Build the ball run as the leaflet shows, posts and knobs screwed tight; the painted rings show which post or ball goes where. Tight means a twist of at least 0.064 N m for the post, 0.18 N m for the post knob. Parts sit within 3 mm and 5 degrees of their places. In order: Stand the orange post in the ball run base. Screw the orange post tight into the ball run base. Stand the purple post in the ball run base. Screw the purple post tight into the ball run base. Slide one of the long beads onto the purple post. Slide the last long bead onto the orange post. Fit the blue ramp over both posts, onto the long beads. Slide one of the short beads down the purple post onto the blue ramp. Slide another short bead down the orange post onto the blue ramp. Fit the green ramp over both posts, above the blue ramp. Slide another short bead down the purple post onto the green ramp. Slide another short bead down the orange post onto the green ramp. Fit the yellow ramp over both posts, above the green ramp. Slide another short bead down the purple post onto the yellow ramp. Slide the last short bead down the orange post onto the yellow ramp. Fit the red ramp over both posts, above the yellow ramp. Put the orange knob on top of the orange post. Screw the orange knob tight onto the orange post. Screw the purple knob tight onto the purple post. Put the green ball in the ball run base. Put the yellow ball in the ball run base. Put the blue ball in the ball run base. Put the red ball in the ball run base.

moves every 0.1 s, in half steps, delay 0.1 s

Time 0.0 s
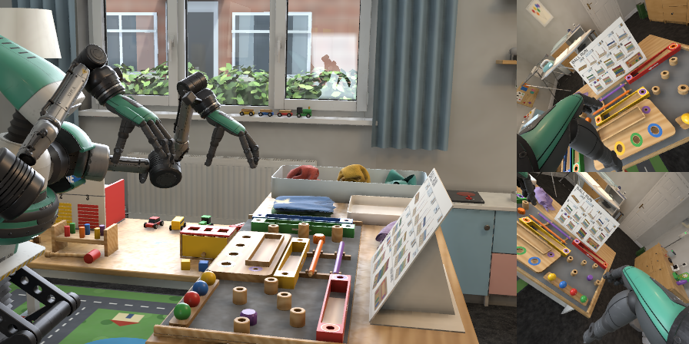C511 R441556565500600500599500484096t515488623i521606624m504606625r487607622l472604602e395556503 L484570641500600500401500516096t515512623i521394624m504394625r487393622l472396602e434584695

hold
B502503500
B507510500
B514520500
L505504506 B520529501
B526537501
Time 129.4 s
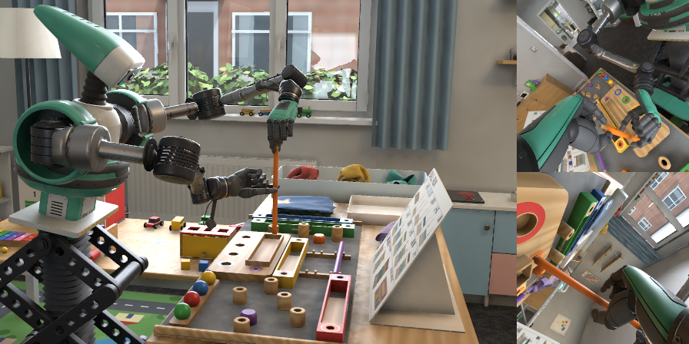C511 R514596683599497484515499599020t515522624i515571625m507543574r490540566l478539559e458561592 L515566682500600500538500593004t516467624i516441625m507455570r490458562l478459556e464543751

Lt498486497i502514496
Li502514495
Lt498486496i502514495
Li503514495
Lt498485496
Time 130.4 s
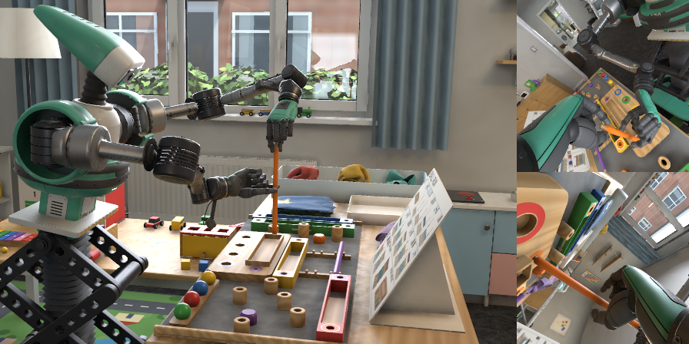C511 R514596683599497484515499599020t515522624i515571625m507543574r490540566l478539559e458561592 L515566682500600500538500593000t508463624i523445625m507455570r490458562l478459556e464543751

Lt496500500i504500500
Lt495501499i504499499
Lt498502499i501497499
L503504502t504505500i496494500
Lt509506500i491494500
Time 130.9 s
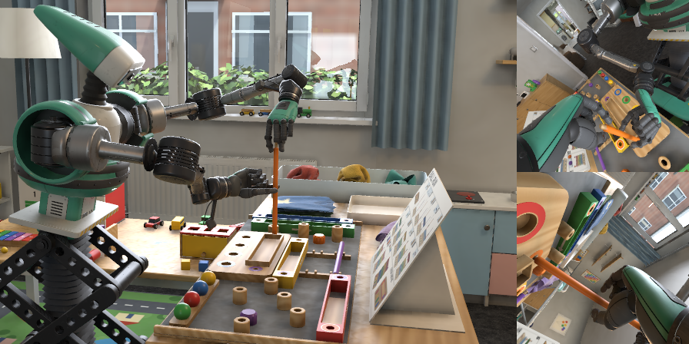C511 R514596683599497484516499599020t515522624i515571625m507543574r490540566l478539559e458561592 L515566682500600500538500593002t505465624i526442625m507455570r490458562l478459556e464543751

Lt512505500i490495500
Lt508501500i493500500
Lt504494499i498507499
Lt501487497i501514497
Lt501485496i502515496
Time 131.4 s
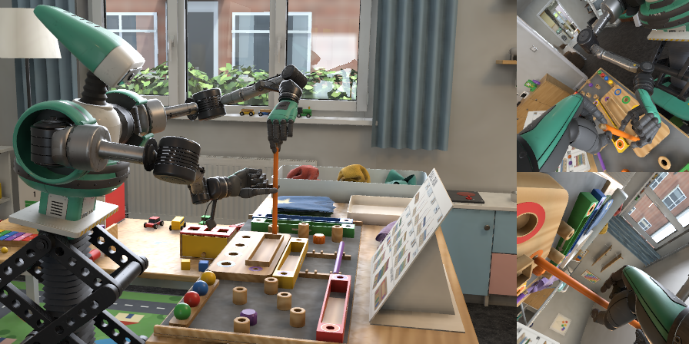C511 R514596683599497484515499599020t515522624i515571625m507543574r490540566l478539559e458561592 L515566682500600500538500593004t516467624i516441625m507455570r490458562l478459556e464543751

Lt498486497
Lt498486496i503514495
hold
Lt499485496
Li503514495
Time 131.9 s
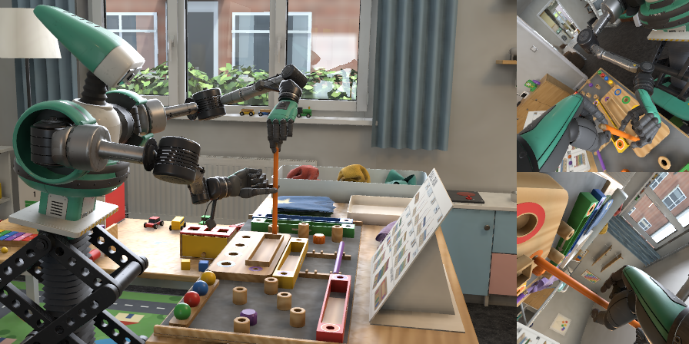C511 R514596683599497484515499599020t515522624i515571625m507543574r490540566l478539559e458561592 L515566682500600500538500593002t514466624i517442625m507455570r490458562l478459556e464543751

Lt500484496i503515495
Lt501484496
Li500515495
hold
Lt496499500i503501499
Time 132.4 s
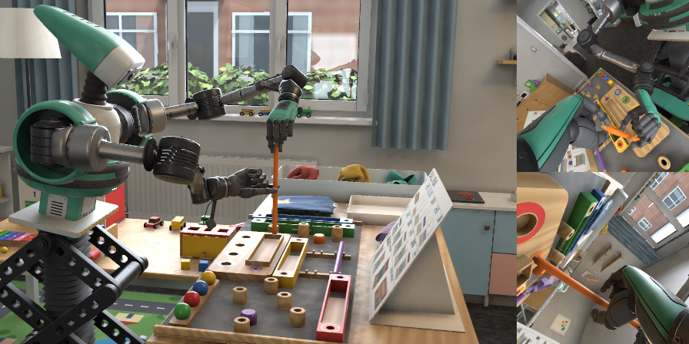C511 R514596683599497484515499599020t515522624i515571625m507543574r490540566l478539559e458561592 L515566682500600500538500593000t508463624i523445626m507455570r490458562l478459556e464543751

Lt495501500i505499499
Lt496502500i503497500
Lt501504500i499495500
Lt507506500i493494500
Lt511506500i489495500
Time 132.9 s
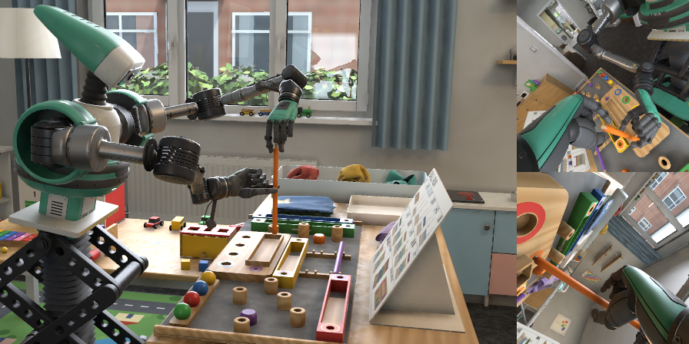C511 R514596683599497484516499599020t515522624i515571625m507543574r490540566l478539559e458561592 L515566682500600500538500593002t505466624i525442625m507455570r490458562l478459556e464543751

Lt510502500i491498500
Lt506496499i496504499
Lt503489497i501511497
Lt501485496i502515496
Lt498486496i502514496
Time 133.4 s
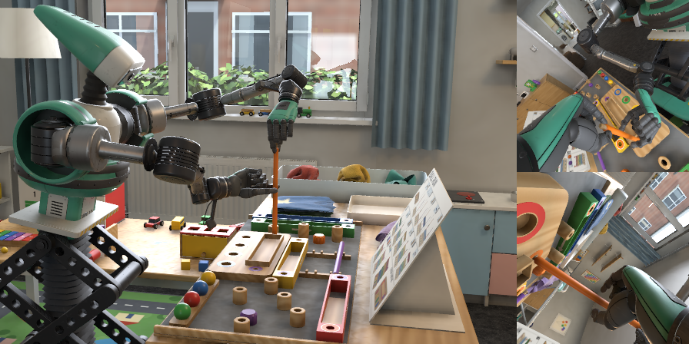C511 R514596683599497484515499599020t515522624i515571625m507543574r490540566l478539559e458561592 L515566682500600500538500593003t516466624i516442625m507455570r490458562l478459556e464543751

hold
Lt498486496i503514495
Lt499485496
Li503514495
Lt500484496i503514495
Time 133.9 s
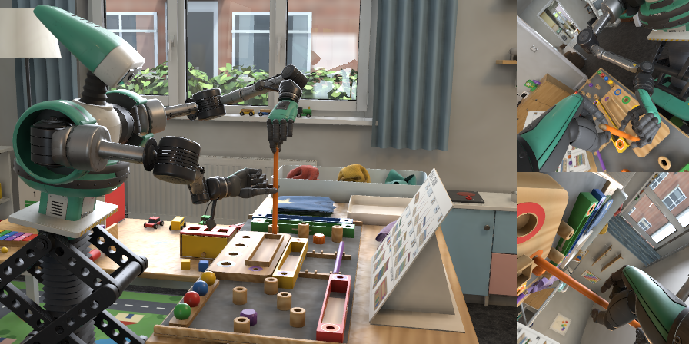C511 R514596683599497484515499599020t515522624i515571625m507543574r490540566l478539559e458561592 L515566682500600500538500593002t512465624i518443625m507455570r490458562l478459556e464543751

L504504501t501484496i503514495
Li502515495
Lt503484496
Lt497498500i502502500
Lt495501500i503499500
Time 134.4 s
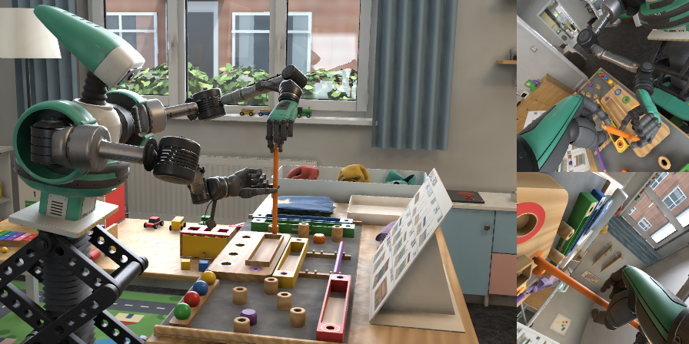C511 R514596683599497484515499599020t515522624i515571625m507543574r490540566l478539559e458561592 L515566682500600500538500593000t507462624i525446625m507455570r490458562l478459556e464543751

Li503498500
Lt499503500i500496500
L503504502t505506500i495494500
Lt510506500i490494500
Lt511505500i490496500
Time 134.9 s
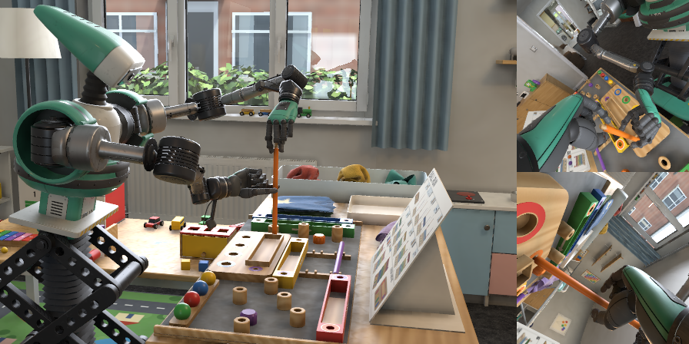C511 R514596683599497484515499599020t515522624i515571625m507543574r490540566l478539559e458561592 L515567682500600500538500593004t507467624i524441625m507455570r490458562l478459556e464543751

Lt507499499i494501499
Lt504492498i499508498
Lt502486497i502514497
Lt498486497i502515496
hold
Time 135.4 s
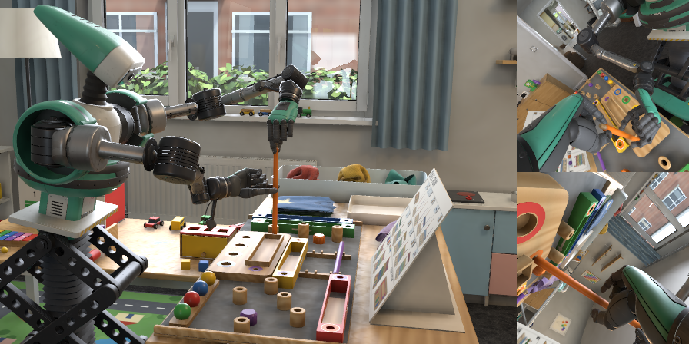C511 R514596683599497484515499599020t515522624i515571625m507543574r490540566l478539559e458561592 L515567682500600500538500593003t515466624i516442625m507455570r490458562l478459556e464543751

Lt498486496
Li503514495
Lt500485496i504514495
Lt500484496
Lt501484496
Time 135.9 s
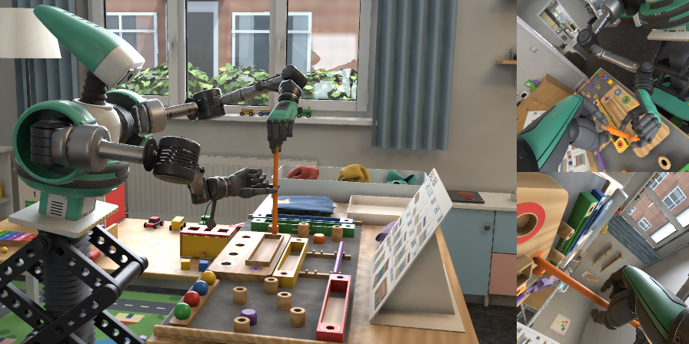C511 R514596683599497484515499599020t515522624i515571625m507543574r490540566l478539559e458561592 L515567682500600500537500593001t511465624i520443625m507455570r490458562l478459556e464543751

Lt502484496i501514495
hold
Lt497497500i503503500
Lt496500500i503500500
Lt495501500i504499500
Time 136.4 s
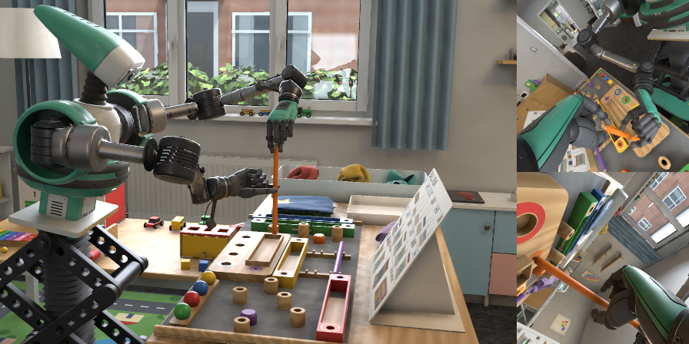C511 R514596683599497484515499599020t515522624i515571625m507543574r490540566l478539559e458561592 L515567682500600500538500593000t506463625i525445626m507455570r490458562l478459556e464543751

Lt498502499i502498499
Lt503505500i498495500
Lt509506500i492494500
Lt511506500i489495500
Lt509502499i492499499
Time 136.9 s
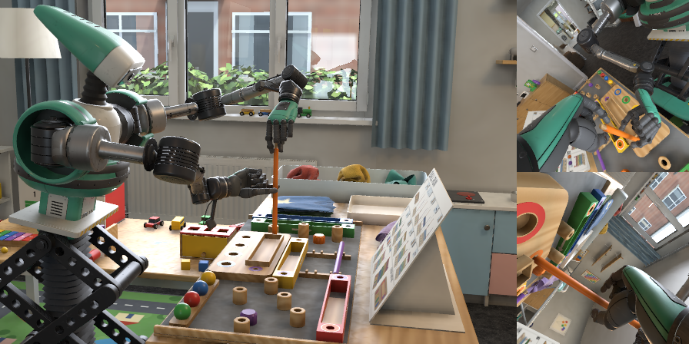C511 R514596683599497484515499599020t515522624i515571625m507543574r490540566l478539559e458561592 L515567682500600500538500593006t510468624i522439625m507455570r490458562l478459556e464543751

Lt505495499i497506499
Lt502487497i501512497
Lt501485497i502515497
Lt498486497i502514496
hold
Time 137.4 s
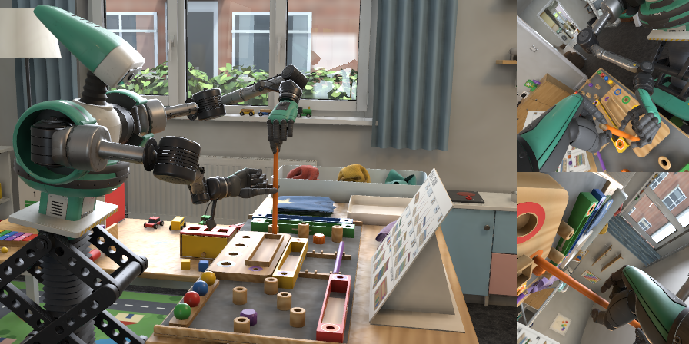C511 R514596683599497484515499599020t515522624i515571625m507543574r490540566l478539559e458561592 L515567682500600500538500593003t516466624i516442625m507455570r490458562l478459556e464543751

Lt498486496i503514495
Lt498485495i503514494
Lt499484495i504514494
Lt500484496i503514495
Li502514495
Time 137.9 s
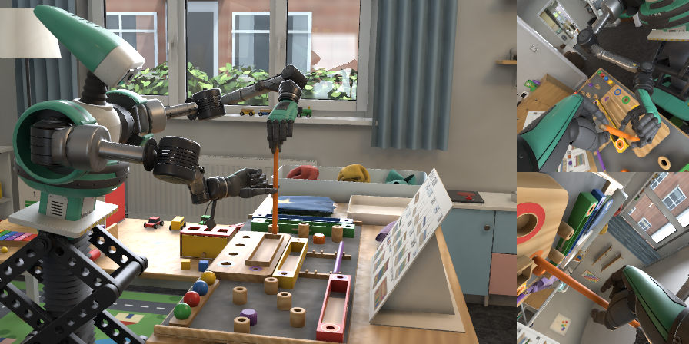C511 R513596683599497484515499599020t515522624i515571625m507543574r490540566l478539559e458561592 L515567682500600500538500593001t511465624i520443625m507455570r490458562l478459556e464543751

Lt503484497i500514495
hold
Lt497499500i501501500
Lt495502500i503498500
hold
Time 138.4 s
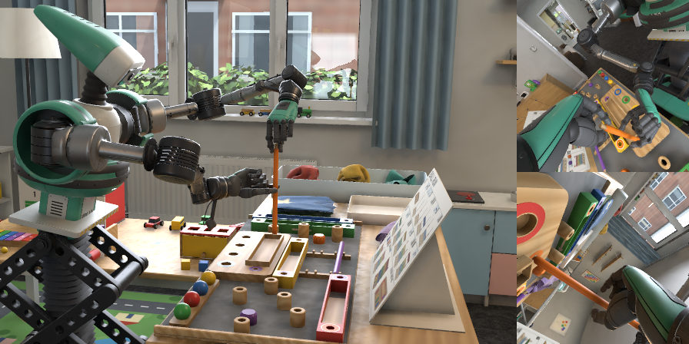C511 R514596683599497484515499599020t515522624i515571625m507543574r490540566l478539559e458561592 L515567682500600500538500593000t506462624i525445625m507455570r490458562l478459556e464543751

Lt501504500i500496500
L503504502t507506500i494494500
Lt511506500i490494500
Lt511504500i491496500
Lt506498499i495503499
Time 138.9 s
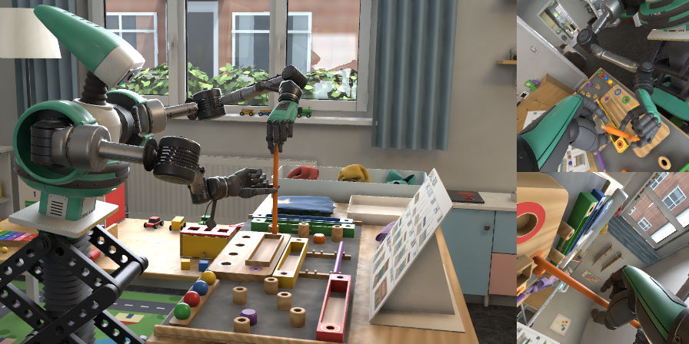C511 R514596683599497484515499599020t515522624i515571625m507543574r490540566l478539559e458561592 L515567682500600500538500593008t514469625i518438625m507455570r490458562l478459556e464543751

Lt503490498i500510498
Lt501485496i502515496
Lt498486496i502514496
hold
Lt498486496i502514495
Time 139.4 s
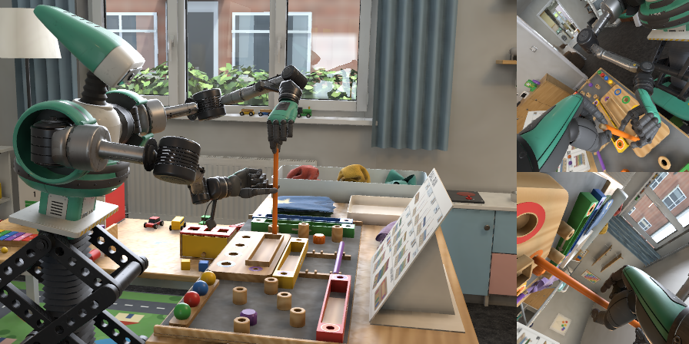C511 R514596683599497484515499599020t515522624i515571625m507543574r490540566l478539559e458561592 L515567682500600500538500593002t515466624i516442625m507455570r490458562l478459556e464543751

Li503514495
Lt499485496
Lt500484496i503514495
Li502514495
Lt502484496
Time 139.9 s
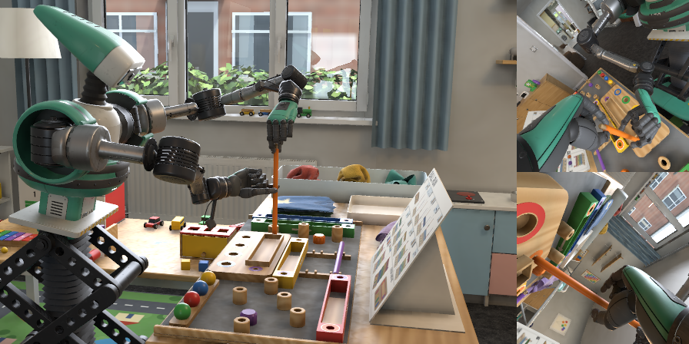C511 R514596683599497484515499599020t515522624i515571625m507543574r490540566l478539559e458561592 L515567682500600500537500593000t510464624i521443625m507455570r490458562l478459556e464543751

Li500514495
Lt497497500i503503500
Lt495499500i505501500
Lt494500499i504499499
Lt498502499i501497499
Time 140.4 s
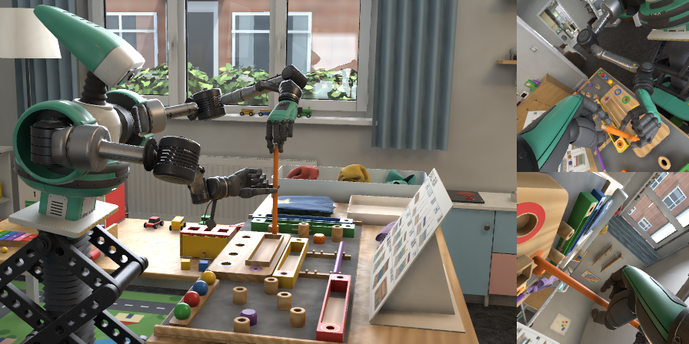C511 R514596683599497484516499599020t515522624i515571625m507543574r490540566l478539559e458561592 L515567682500600500538500593000t505463625i526445625m507455570r490458562l478459556e464543751

Lt503505500i496494500
Lt509507500i491494500
Lt512505500i490496500
Lt509501500i494500500
Lt504493499i498507499
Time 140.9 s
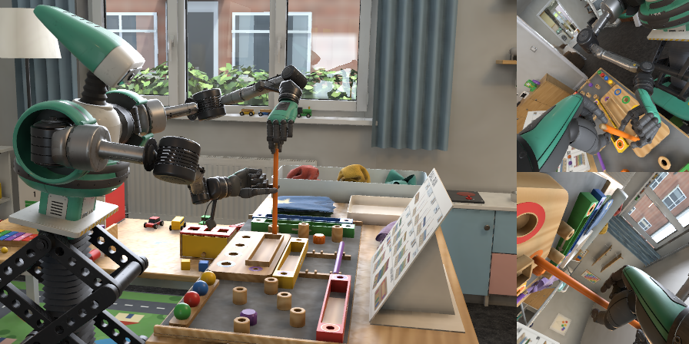C511 R514596683599497484515499599020t515522624i515571625m507543574r490540566l478539559e458561592 L515567682500600500538500593008t514469624i517438625m507455570r490458562l478459556e464543751

Lt501486497i501513497
Lt501485496i502515496
Lt498487496
Lt498487496
Lt498486496i503514495
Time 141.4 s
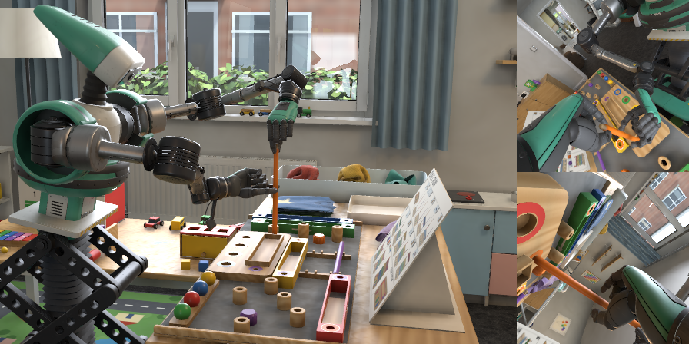C511 R514596683599497484515499599020t515522624i515571625m507543574r490540566l478539559e458561592 L515567682500600500538500593003t515466624i516442625m507455570r490458562l478459556e464543751

Lt498485496
Lt499484496i503514495
L504504501t500484496
Lt501484496i501515495
hold
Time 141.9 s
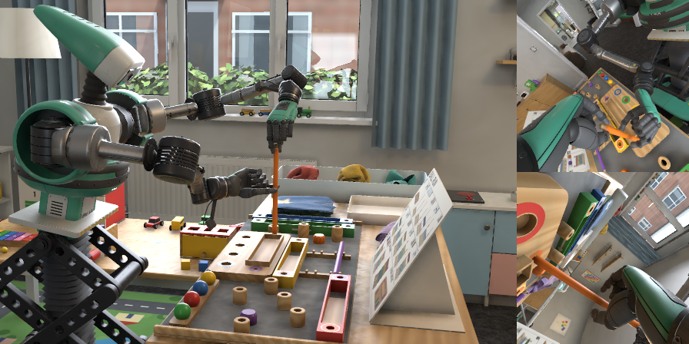C511 R513596683599497484515499599020t515522624i515571625m507543574r490540566l478539559e458561592 L515567682500600500538500593000t510464624i521444625m507455570r490458562l478459556e464543751

Lt503484496i500514495
Lt496498499i504501499
Lt494500499i505499499
Lt496502500i503497500
L503504502t501505500i499495500
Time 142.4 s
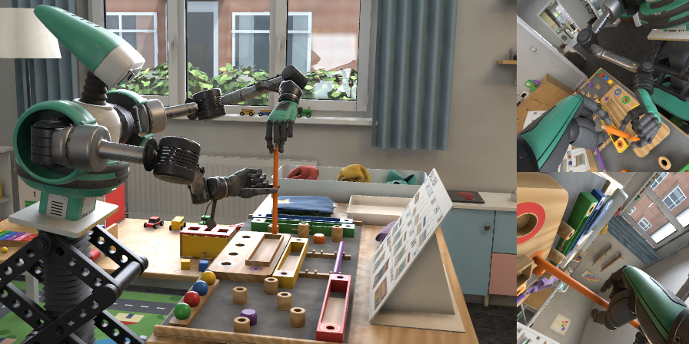C511 R514596683599497484516499599020t515522624i515571625m507543574r490540566l478539559e458561592 L515567682500600500538500593000t503463624i527444625m507455570r490458562l478459556e464543751

Lt507506500i493494500
Lt512505500i490495500
Lt510502500i491498500
Lt506496499i496504499
Lt502489498i500511498
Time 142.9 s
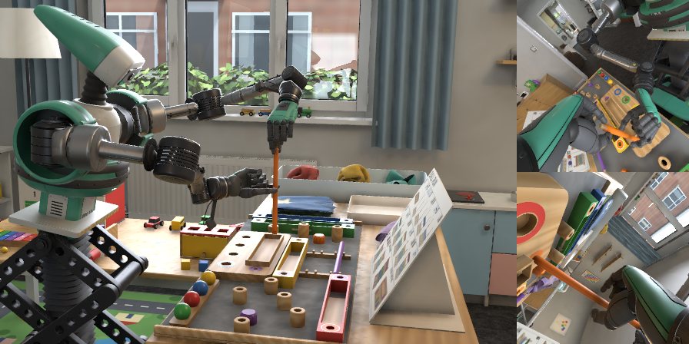C511 R514596683599497484515499599020t515522624i515571625m507543574r490540566l478539559e458561592 L515567682500600500538500593008t515469624i516438625m507455570r490458562l478459556e464543751

Lt501485496i502515496
Lt498486497i502514496
Lt498487496
Lt498486496i503514495
hold
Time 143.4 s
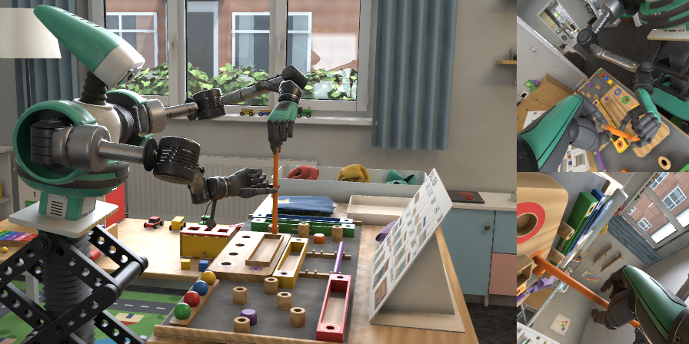C511 R514596683599497484515499599020t515522624i515571625m507543574r490540566l478539559e458561592 L515567682500600500538500593002t514466624i516442625m507455570r490458562l478459556e464543751

Lt499485496i504515495
Lt499484496
Li502515495
hold
Lt504485497i500514495
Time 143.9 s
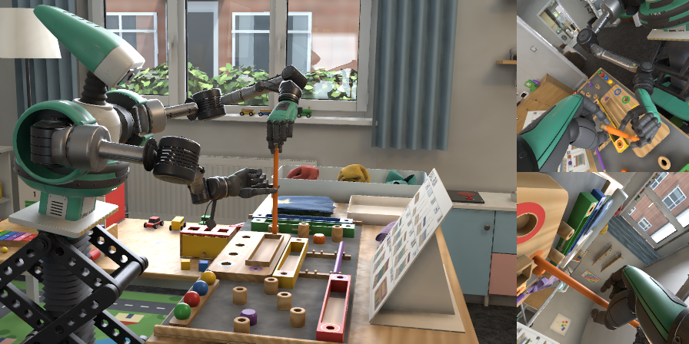C511 R513596683599497484515499599020t515522624i515571625m507543574r490540566l478539559e458561592 L515567682500600500538500593000t508463624i522444625m507455570r490458562l478459556e464543751

Lt498498500i503502499
Lt495500500i504499500
Lt496501500i504498500
Lt499503500i500496500
Lt505506500i495495500
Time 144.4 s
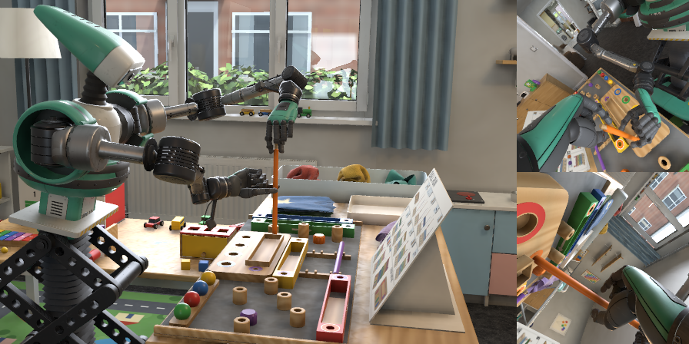C511 R514596683599497484516499599020t515522624i515571625m507543574r490540566l478539559e458561592 L515567682500600500538500593000t503463624i527444625m507455570r490458562l478459556e464543751

Lt510506500i490494500
Lt511505500i490496500
Lt507499499i494501499
Lt504492498i499509498
Lt502486496i502515496
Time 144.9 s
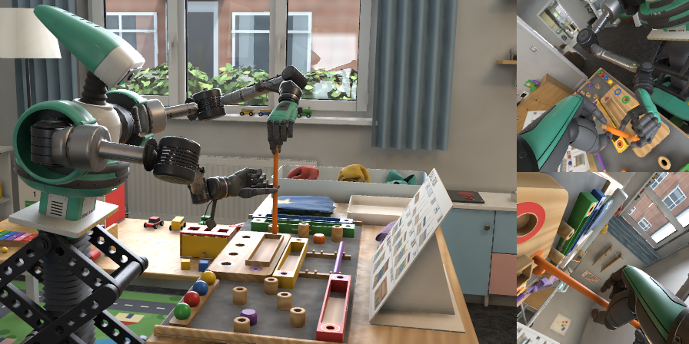C511 R514596683599497484515499599020t515522624i515571625m507543574r490540566l478539559e458561592 L515567682500600500538500593005t516467624i516441624m507455570r490458562l478459556e464543751

Lt498486496i502515496
hold
Lt498486496
Li503514495
Lt500485496i504514495
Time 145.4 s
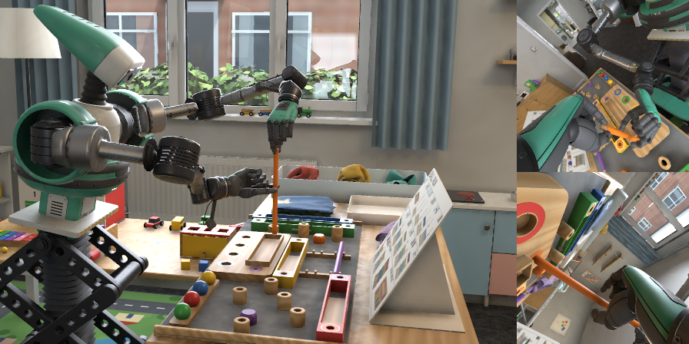C511 R513596683599497484515499599020t515522624i515571625m507543574r490540566l478539559e458561592 L515567682500600500538500593002t513466624i516443625m507455570r490458562l478459556e464543751

Lt500484496
hold
Lt502484497i501514495
hold
Lt497497500i503503500
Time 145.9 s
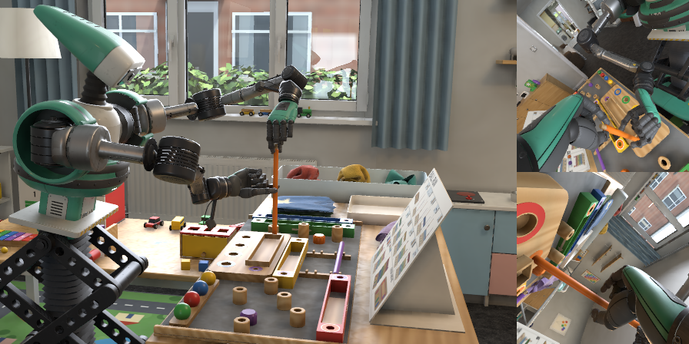C511 R514596683599497484515499599020t515522624i515571625m507543574r490540566l478539559e458561592 L515567682500600500537500593000t510463625i523444625m507455570r490458562l478459556e464543751

Lt495499499i503501499
Lt494500499i504499499
Lt497502499i502498499
Lt502505500i497495500
Lt508506500i492494500
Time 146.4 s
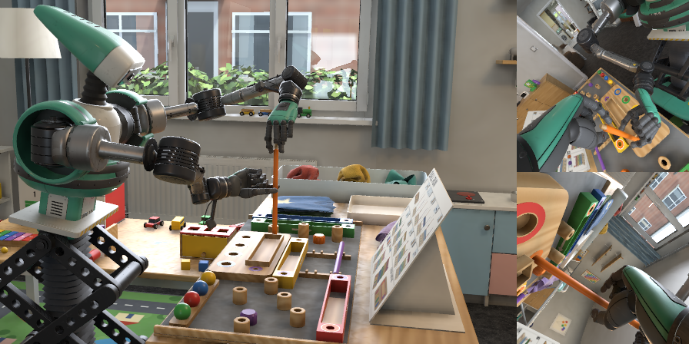C511 R514596683599497484516499599020t515522624i515571625m507543574r490540566l478539559e458561592 L515567682500600500538500593002t504465624i526442625m507455570r490458562l478459556e464543751

Lt511505500i489495500
Lt509501500i492499500
Lt505495499i497506499
Lt502488497i501513497
L503504502t501485496i502515496
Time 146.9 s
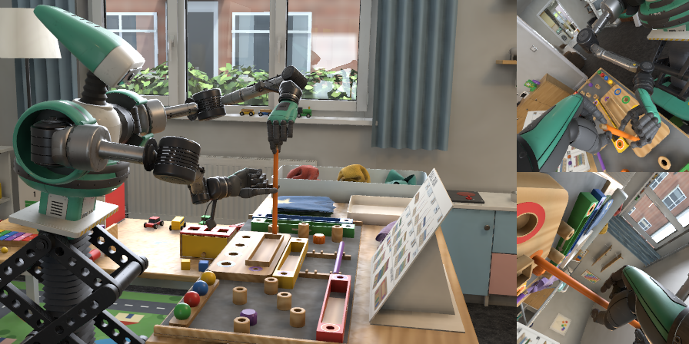C511 R514596683599497484515499599020t515522624i515571625m507543574r490540566l478539559e458561592 L515567682500600500538500593003t516466624i516442624m507455570r490458562l478459556e464543751

Lt498487497i502514496
Lt498487497
Lt498486496i503514495
hold
Lt499485496i504514495
Lt498484496
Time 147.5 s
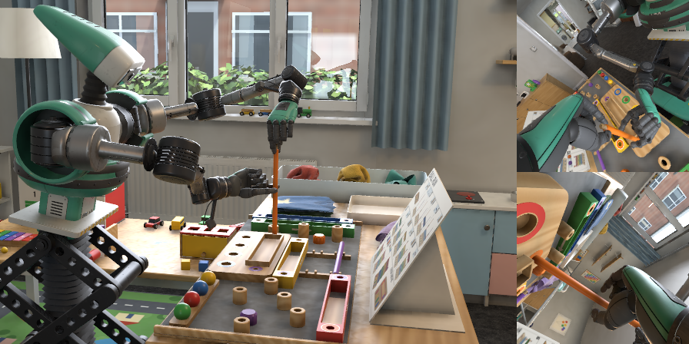C511 R514596683599497484516499599020t515522624i515571625m507543574r490540566l478539559e458561592 L515567682500600500537500593002t515465624i518442625m507455570r490458562l478459556e464543751

hold
Lt500484496i501515495
Lt500484496
Lt493498499i503502499
Lt492501499i505495500
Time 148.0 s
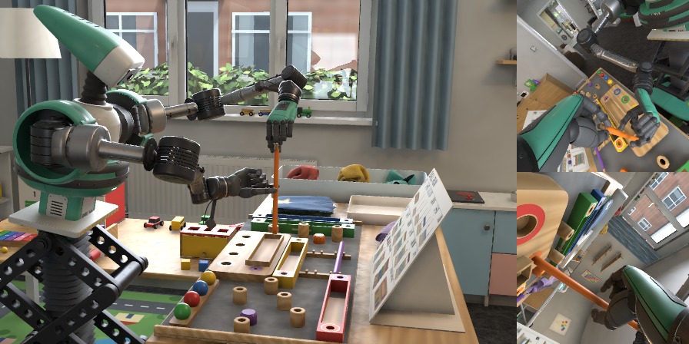C511 R513596683599497485515499599020t515522624i515571625m507543574r490540566l478539559e458561592 L515567683500600500537500593000t510462625i523451623m507455570r490458562l478459556e464543751

Li505491502
L502502497t499503499i501493501
Lt506505500i494494501
Lt511505500i490495500
L503502502t511504500i490497500
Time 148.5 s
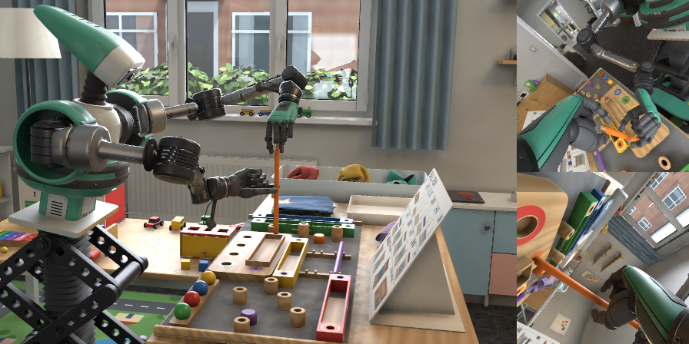C511 R514596683599497484516499599020t515522624i515571625m507543574r490540566l478539559e458561592 L515567682500600500538500593007t510469624i521439625m507455570r490458562l478459556e464543751

Lt507498499i495503499
Lt503490498i499510498
Lt501485497i502515497
Lt497486497i502513496
Li502513496
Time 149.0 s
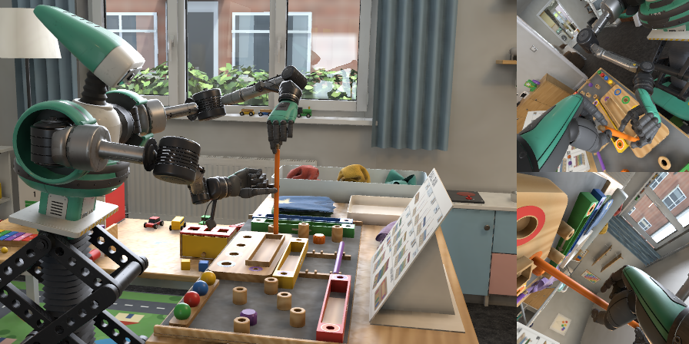C511 R513596683599497484515499599020t515522624i515571625m507543574r490540566l478539559e458561592 L515567682500600500538500593001t516465624i516444625m507455570r490458562l478459556e464543751

Lt498487496
Lt499487496i503512495
Lt499486496
Lt499485496i503511495
Li502505499
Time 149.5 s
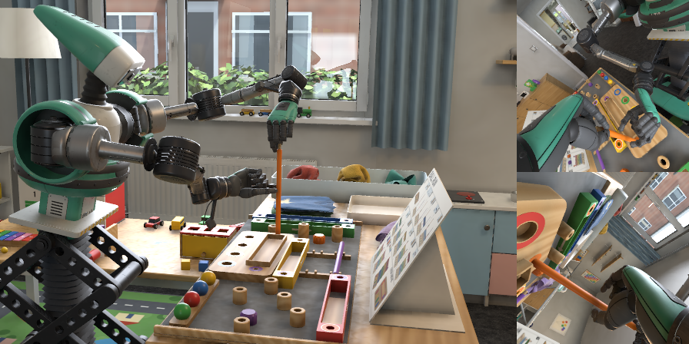C511 R514596683599497485515499599020t515522624i515571625m507543574r490540566l478539559e458561592 L515567683500600500537500593000t513462624i519452622m507455570r490458562l478459556e464543751

Lt500487497
hold
Lt493500500i503494502
Lt490502500i505492502
Lt489503500i506492502
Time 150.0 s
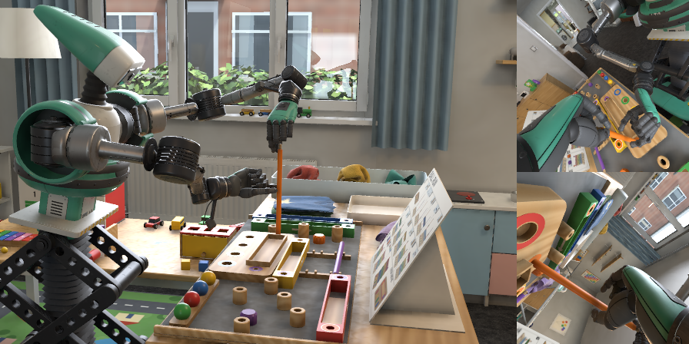C511 R513596683599497484515499599020t515522624i515571625m507543574r490540566l478539559e458561592 L515567682500600500537500593000t509463625i524448624m507455570r490458562l478459556e464543751

Lt495503499i503494501
Lt501504499i497494500
Lt507505499i491494500
Lt509504499i490496500
Lt507500499i493500500
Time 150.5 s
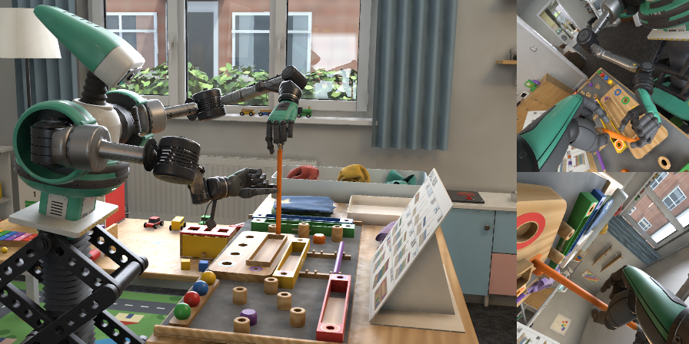C511 R514596683599497484516499599020t515522624i515571625m507543574r490540566l478539559e458561592 L515567682500600500538500593007t510469624i520439625m507455570r490458562l478459556e464543751

Lt504493498i498507498
Lt502486497i501513497
Lt501485497i502515496
Lt498490498
hold
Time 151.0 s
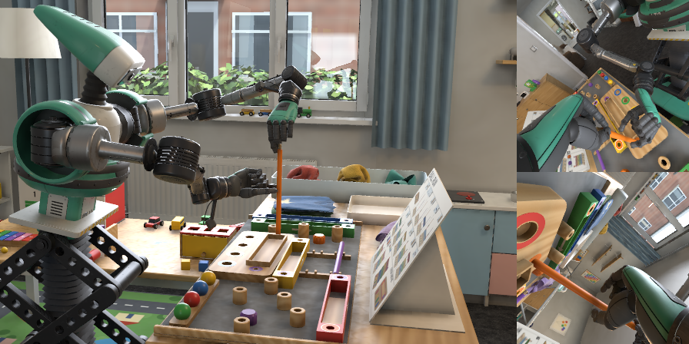C511 R514596683599497484515499599020t515522624i515571625m507543574r490540566l478539559e458561592 L515567682500600500538500593000t517460623i517449623m507455570r490458562l478459556e464543751

Lt497492497i502507497
Lt497491497
Li503507497
Lt497490497
Lt497490498i502508497
Lt497490498
